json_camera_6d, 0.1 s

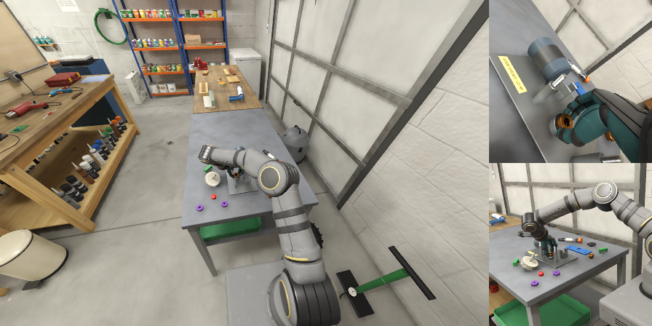R -41 56 799, 5 71 70, 90 -34 29, 23, tips 13 22 104, 20 57 105, 5 58 104. Base. Camera 627, 0 -72 -69
{"arm": {"position": [-0.041, 0.056, 0.799], "rotation": [-0.443, -0.618, 0.650, 0.895, -0.341, 0.286], "gripper": 0.023, "thumb": [0.013, 0.022, 0.104], "index": [0.020, 0.057, 0.105], "middle": [0.005, 0.058, 0.104]}, "base": [0.000, 0.000, 0.000]}

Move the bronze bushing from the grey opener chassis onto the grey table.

{"arm": {"position": [-0.041, 0.044, 0.789], "rotation": [-0.443, -0.618, 0.649, 0.895, -0.342, 0.285], "gripper": 0.008, "thumb": [0.014, 0.028, 0.103], "index": [0.020, 0.053, 0.104], "middle": [0.005, 0.055, 0.103]}, "base": [0.000, 0.000, 0.000]}
